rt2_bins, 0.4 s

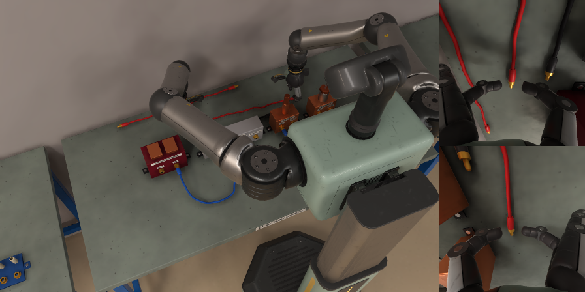R 600 -162 38, 0 -4 -100, 100 -10 0, 30, tips 0 -25 129, 23 101 131, 0 23 130, -23 103 129. L 646 313 37, 6 2 -100, -99 10 -6, 31, tips 0 25 129, 23 -102 130, 0 -23 130, -23 -103 129. Base. Camera -351 479 1372, 52 -16 -84, -36 -93 -4

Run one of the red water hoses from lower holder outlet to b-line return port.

0 126 126 113 128 128 128 194 128 128 128 128 128 128 128 128 128 128 128 128 128 126 115 130 128 130 192 128 128 128 128 128 128 128 128 128 128 128 128 128 128 128
